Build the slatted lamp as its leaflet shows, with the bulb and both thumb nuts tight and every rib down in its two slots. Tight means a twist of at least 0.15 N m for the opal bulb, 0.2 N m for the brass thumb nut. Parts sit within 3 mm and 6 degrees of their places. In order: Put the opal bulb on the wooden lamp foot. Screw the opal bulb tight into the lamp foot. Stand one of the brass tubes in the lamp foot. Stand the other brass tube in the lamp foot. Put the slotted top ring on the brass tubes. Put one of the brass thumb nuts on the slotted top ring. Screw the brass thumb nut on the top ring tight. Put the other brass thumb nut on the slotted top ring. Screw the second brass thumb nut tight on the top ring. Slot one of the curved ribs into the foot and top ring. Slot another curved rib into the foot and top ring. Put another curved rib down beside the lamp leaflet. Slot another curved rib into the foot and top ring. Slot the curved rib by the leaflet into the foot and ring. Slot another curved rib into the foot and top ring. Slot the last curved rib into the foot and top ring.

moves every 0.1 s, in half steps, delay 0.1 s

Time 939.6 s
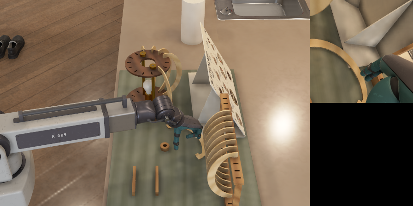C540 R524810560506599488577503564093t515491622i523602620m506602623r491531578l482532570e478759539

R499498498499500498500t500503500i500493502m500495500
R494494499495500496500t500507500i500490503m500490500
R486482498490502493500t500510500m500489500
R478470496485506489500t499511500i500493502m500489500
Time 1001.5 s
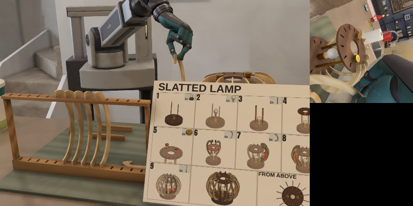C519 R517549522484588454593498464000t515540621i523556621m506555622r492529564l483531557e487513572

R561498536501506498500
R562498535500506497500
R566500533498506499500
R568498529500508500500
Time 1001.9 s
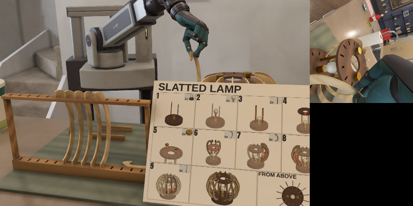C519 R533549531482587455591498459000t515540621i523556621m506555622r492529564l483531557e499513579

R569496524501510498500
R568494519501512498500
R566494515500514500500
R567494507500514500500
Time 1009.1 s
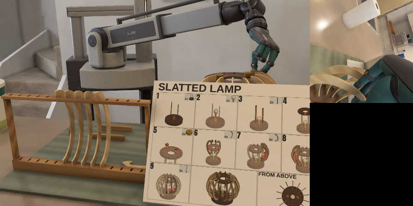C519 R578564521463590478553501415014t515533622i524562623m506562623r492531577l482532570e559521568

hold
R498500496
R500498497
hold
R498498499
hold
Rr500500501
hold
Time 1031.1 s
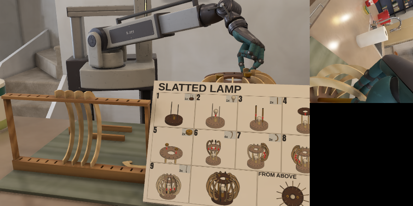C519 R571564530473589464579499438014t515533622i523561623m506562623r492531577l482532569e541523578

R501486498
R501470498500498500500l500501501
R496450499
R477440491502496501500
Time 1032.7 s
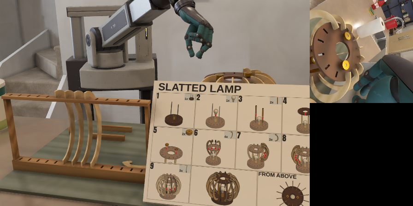C519 R522546509476591465589506454002t515541620i523558622m506558622r491531577l482532569e496507557

R412500462502492501500m500502501r500501501
R412498459502492501500l500501502
R410500460500492500500t500497501m500501500l500501501
R410504460500492500500
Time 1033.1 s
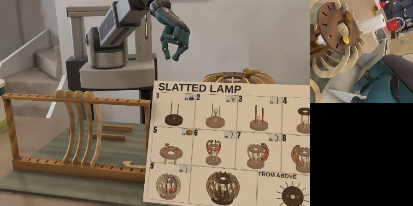C519 R504546502478591464591507460009t515535622i523560622m506560623r492532578l482532570e480506549

R412506459498492499500l500500501
R413506457498492499500
R413506457498492499500
R412508459497492497500
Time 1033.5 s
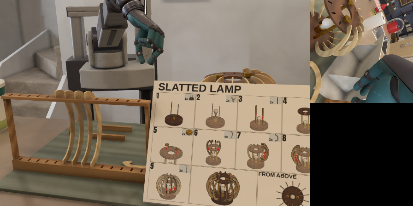C519 R486548493481591462594506466010t515535622i523560622m506560623r491532578l482532571e463508542

R410510458496492499500
R412512459496492499500
R413512457496492499500
R415518454495494496500
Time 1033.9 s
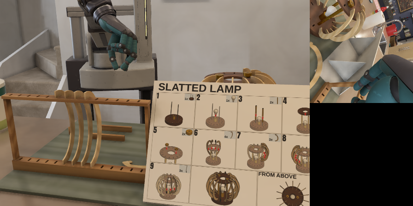C519 R468550485485590458596503472010t515535622i523560622m506560623r491532578l482532571e446510534

R418526454495494496500
R433534456494494498500
R459538465
R481536473
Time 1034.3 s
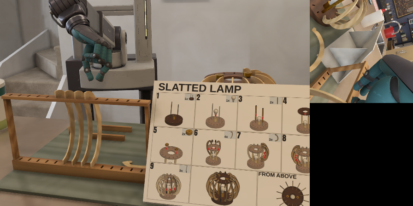C519 R454556476489588455597500476010t515535622i523560622m506560623r491532578l482532571e433517527

R493526484500500500500
R498516493
hold
hold
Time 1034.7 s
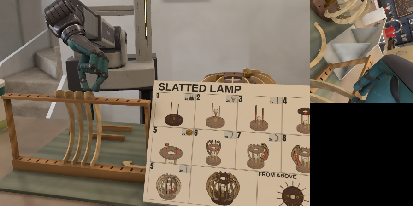C519 R454560474489588455597500476010t515535622i523560622m506560623r491532578l482532571e433520525

hold
R498500499
hold
R498504499
R497506497
R495508496
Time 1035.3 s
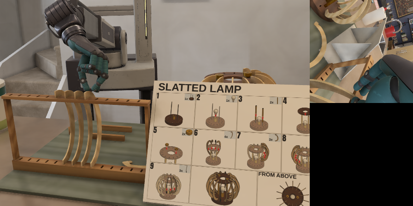C519 R454561474488588455597500476010t515535622i523560622m506560623r491532578l482532571e433521525

R495510496
R497510495
R497510495
R497508495
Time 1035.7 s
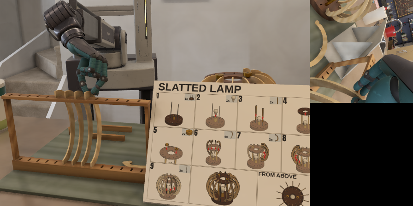C519 R453563473488588455597500476010t515535622i523560622m506560623r491532578l482532571e432522524

R495506496
hold
hold
hold
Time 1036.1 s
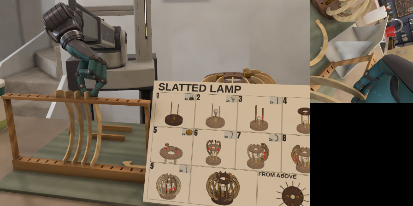C519 R453564473488588455597500476010t515535622i523560622m506560623r491532578l482532571e432523524

Rt500503500i500498499m500497500
Rt500505499i500498500m500498500r500499499l501500499
Rt500501500i501500500m500499500r500499500l501500500
Rt500501500m500499500
Rt500499500i500499500l500500501
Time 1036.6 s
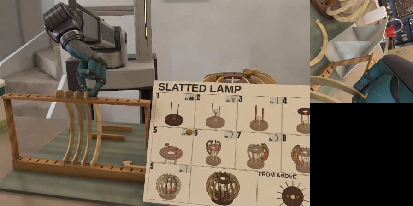C519 R453564473488588455597500476005t515538622i524559622m506558623r492531578l482532570e432523524

Rt500504499i499499500m500497499r500500499l501500500
Rt500500501i500498499m500499500r500501500l500500501
Rt500499500i500499500m500500501
Rm500501500
Rt500503499i500503501m500499499r500500499l500500499
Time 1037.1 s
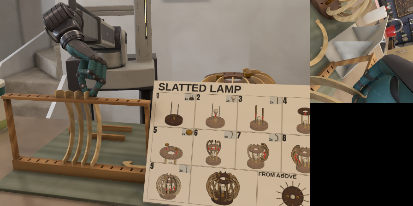C519 R453564473488588455597500476004t515538622i524558622m506557623r492532579l482532571e432523524

Rt500500501i500500501m500501500l500501500
hold
Rt500499500
Rt500503500i500497499m500497500
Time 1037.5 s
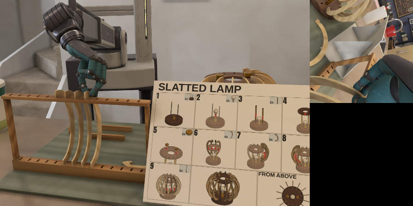C519 R453564473488588455597500476004t515539622i524558622m506558623r492532578l482533571e432523524

Rt500506500i500495499m500495500
Rt500505500i500496499m500495500
Rt500503498i500501500m500499499
Rt501507496i499499500m499497497r500499498l501499498
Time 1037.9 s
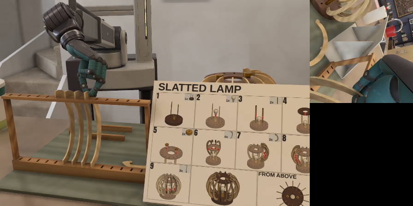C519 R453563473488588455597500476001t515540623i524556621m507556624r492532578l482533571e432523524

Rt501512494i499497499m499494496r500499496l501499496
Ri499495499l502499496
Rm500493497r500499496l502499496
Rr500499496l502500496
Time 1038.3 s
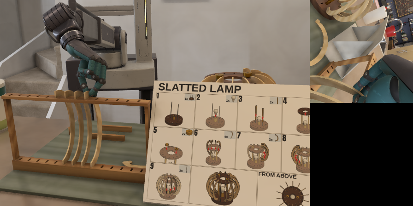C519 R453564473488588455597500476000t515541621i524556622m506556623r492531574l483531566e432523523

R498498499r500499496l501499496
R498496499r500499496l501499496
R498492499r500499496l500499496
R500490497
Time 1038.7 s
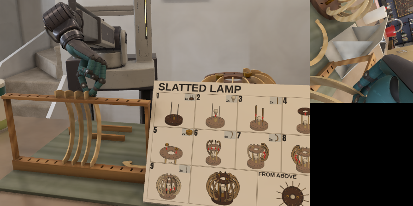C519 R453563473488588455597500476000t515541622i524556621m507556623r492530571l484530562e432522523

R501490498r500499496l500500497
R500488500r500499496
R498490499
Rt502511496r500500496l500501499
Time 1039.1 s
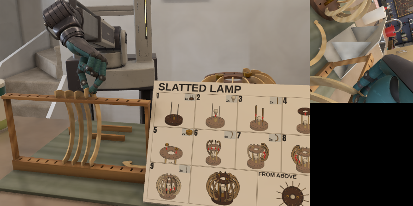C519 R453561473488588455597500476000t515541622i524556621m507556623r492528566l483530558e432520523

hold
hold
R500492500
R500482500
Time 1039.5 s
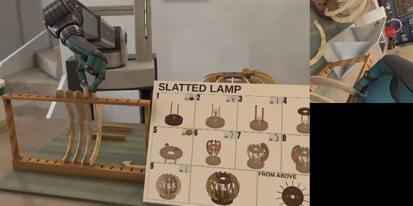C519 R453560473488588455597500476000t515541622i524556621m507555622r492528564l483531557e432520523

R498474499
R498470499
R498474499
R499480502
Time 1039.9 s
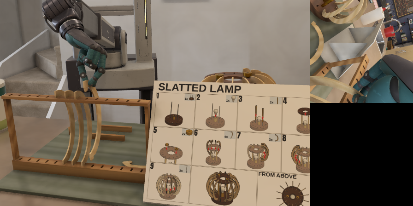C519 R453555473488588455597500476000t515541622i524556621m507555622r492529564l483531557e432515523

hold
R498496499
hold
hold
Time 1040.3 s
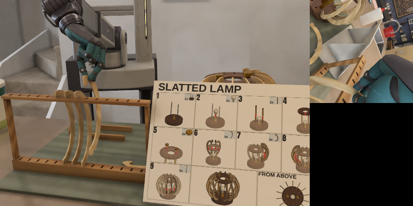C519 R453553473488588455597500476000t515541622i524556621m507555622r492529564l483531557e432514523

hold
R500498506
R503496515
R504492532
R508490546
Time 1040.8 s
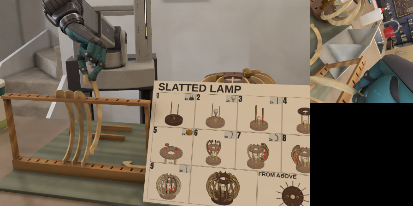C519 R454552476488588455597500476000t515541622i524556621m507555622r492529564l483531557e433513527

R516490558
R524490565
R536490560503500500500
R547492553506502500500
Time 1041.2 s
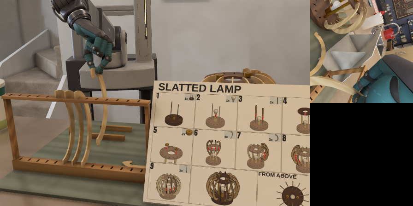C519 R459550489488588455597500476000t515541622i524556621m507555622r492529564l483531557e437512539

R556492548
R558492546503500500500t501511495m499495498
R559492545503500500500
R562494542503500500500
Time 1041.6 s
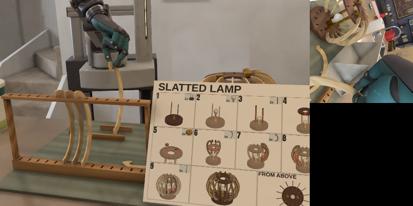C519 R472548499488589457597501475000t515541622i524556621m506556623r492529564l483531557e448510548

R560494538
R558494537
R561494536
R564496536
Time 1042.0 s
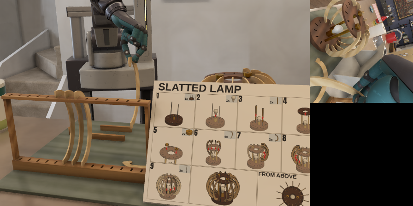C519 R485547507487590457597501475000t515541621i524556621m506556623r492529564l483531557e459509555

R565496535503498500500
R564496533
R564494533
R564494533
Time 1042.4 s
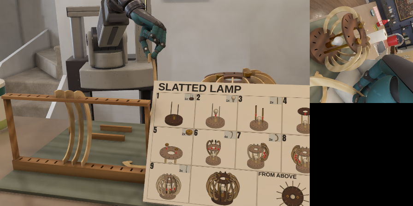C519 R497546514487590458597502475000t515541621i524556621m506556623r492529564l483531557e470509561

R562494532
R562494532
R565494532498498499500
R566496533
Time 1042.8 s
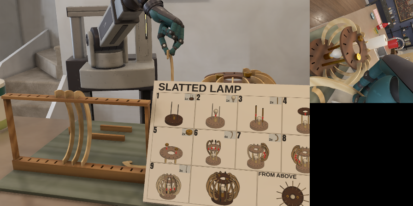C519 R513545522488590458597502476000t515541621i524556621m506556623r492529564l483531557e482508567

R566498533501498498500
R566498530501498498500
R565498529
R563500530t501510496i499495498
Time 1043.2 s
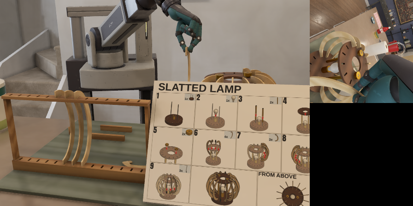C519 R526545528488590458597502476000t515541621i524556621m506556623r492529564l483531557e493507573

R565502529498498499500
R566502527
R566504527
R569508527501498498500
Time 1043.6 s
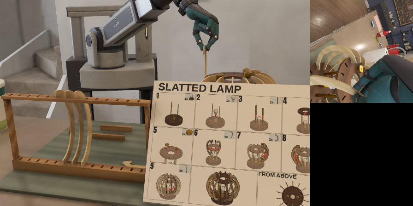C519 R542545535488589457597501477000t515541621i524556621m506556623r492529564l483531557e505508578

R567512523
R567518520498498499500
R562528514
R556538503
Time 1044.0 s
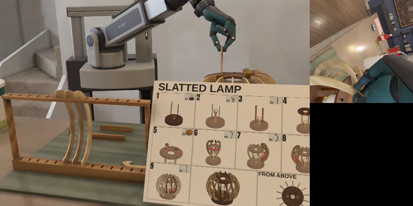C519 R555548539489589456598501478000t515541621i524556621m506556623r492529564l483531557e517511581

R538542490503500500500
R518542479
R502532473
R494522474501500498500
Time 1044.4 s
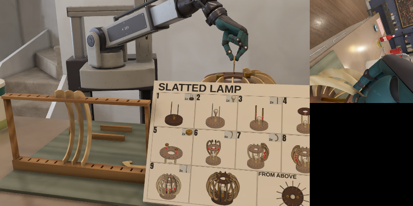C519 R562557537488590457597502478000t515541621i524556621m506556623r492529564l483531557e523517578

R491512479
R493506486
R497500492
hold
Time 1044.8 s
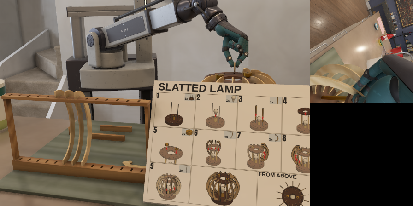C519 R561559534489590458597501478000t515541621i524556621m506556623r492529564l483531557e522519575

hold
hold
hold
R497502500498500499500
R497506500496498499500
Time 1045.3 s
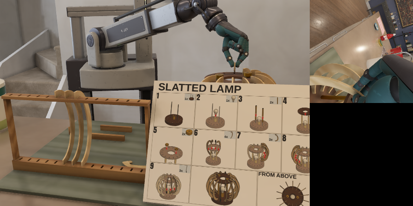C519 R561559534489590457597501478000t515541621i524556621m506556623r492529564l483531557e522519575

R497508503494498498500
R497506503494500498500
Rt500510497i498494499
hold
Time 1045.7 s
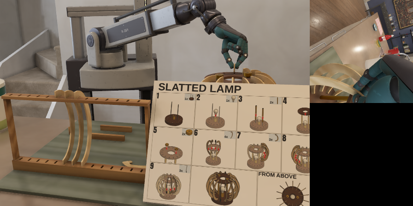C519 R561561534490588454598499478000t515541622i524556621m506556623r492529564l483531557e521521578

hold
hold
hold
R498502499504500501500
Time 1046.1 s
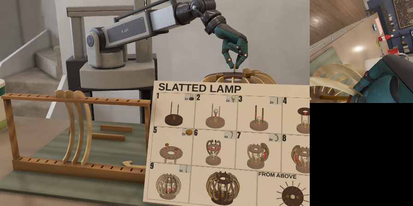C519 R561561534490588454598499478000t514541622i523555621m506556623r492529564l483531557e521521578

R501502498507500501500
hold
hold
hold
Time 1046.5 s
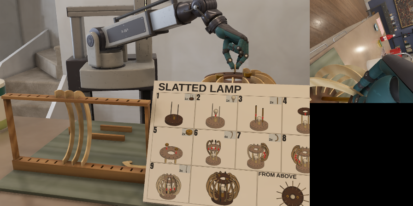C519 R562561535490590457598500478000t514541622i523555621m506556623r492529564l483531557e522521576

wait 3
R497500497500504500500
R498500499500506500500
R498500499502506501500
R498498496500506503500
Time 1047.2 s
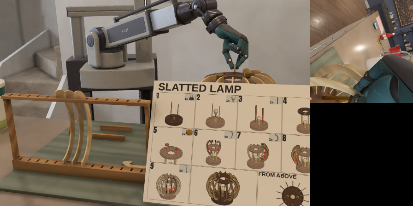C519 R562561535489590457597501476000t514541622i523555621m506556623r492529564l483531557e522521577

R498498496
hold
hold
hold
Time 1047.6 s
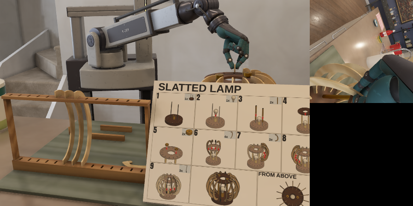C519 R562561535487589457596502473000t514541622i523555621m506556623r492529564l483531557e523520577

hold
R497500497
R494500498500502500500
hold
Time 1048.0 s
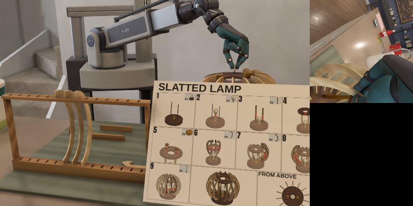C519 R561561535487589457596502473000t514541622i523555621m506556623r492529564l483531557e523520577

R497500497
R498504499
R498506499
Rt501511495i500496499
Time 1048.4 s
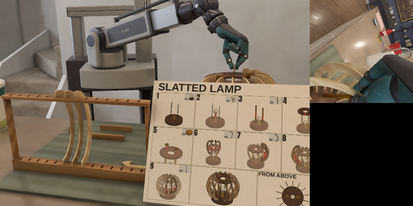C519 R561562535486589457596502473000t514541622i523555621m506556623r492529564l483531557e523521577

R497504497501502498500
R497504497
R497504497500500500500
R497504497
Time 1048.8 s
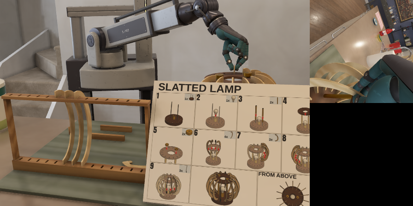C519 R561562535486590458596501472000t514541622i524555621m506556623r492529564l483531557e523522577

R498504499
R498504496
R497504497
R497504497
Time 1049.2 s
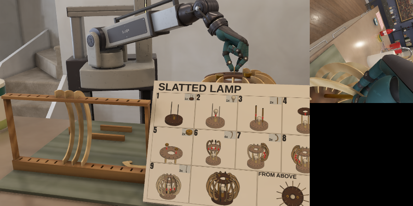C519 R561563534486589457596502472000t514541622i524555621m506556623r492529564l483531557e523523577

hold
Rt502511495m500493497
hold
hold
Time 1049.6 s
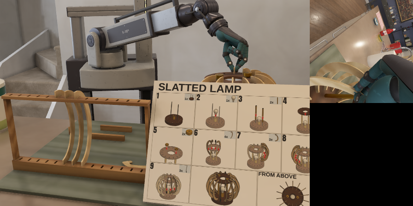C519 R561564534486589457596502472000t515545620i524554621m506554622r492529563l483531557e523523577

hold
Rt500504499i500499500m500498499r500500501l500500501
Rt500499500i500501500m500501500r500500502
Rt500498500i500502500l500500502
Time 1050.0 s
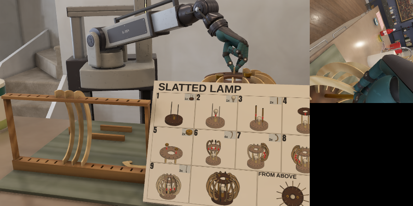C519 R561564535486589457596502472000t515544620i524555621m507554622r492528564l483531558e523523577

Rm500501500
Rt500498500i500502500m500501500r500500502l500500502
Rt500498500i500502500m500502500r500500501
Rt500494501i500505501m500506500r500501503l500500503
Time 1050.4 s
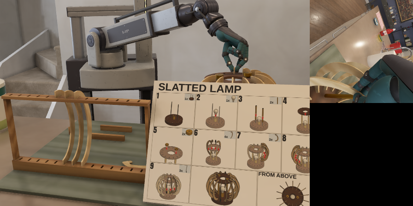C519 R561564535486589457596502472000t515542620i524556621m507556622r492528566l483531559e523523577

Rt500493501i500505501r499501507l500500506
Ri500504501r499502508l500501508
Rt500496501m500502501r499502507l500501508
Rr500502505
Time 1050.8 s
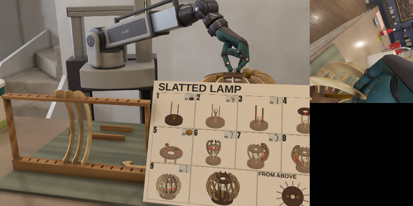C519 R561564534486589457596502472011t515535621i524562622m507561622r492530574l482531566e523523577

Rr500501503l500501503
Rt500499500
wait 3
R498492499
R498480499
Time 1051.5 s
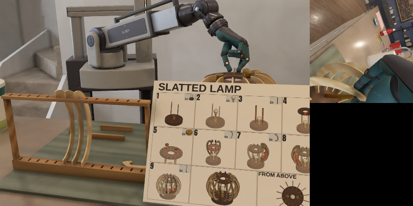C519 R561563535486589457596502472014t515533622i524562623m507562623r492531578l482532570e523522578

R496460502500500497500
R488446505500498497500l500500501
R462442499500498494500
R435450490498498493500t500498500i500502500m500502499
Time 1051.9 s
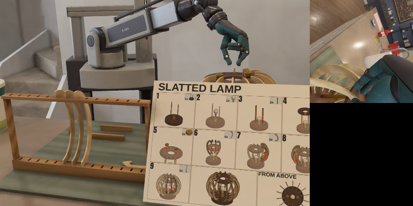C519 R558553535489590457596499473014t515533622i524562623m507562623r492531578l482532571e519515578

R418468480500498494500t500497500i500503500m500503499
R411486472504500495500t500498500i500502500m500502500
R412502464505502497500t500496500i500504500m500505500
R417510461507504498500t500498500i500502500m500503500
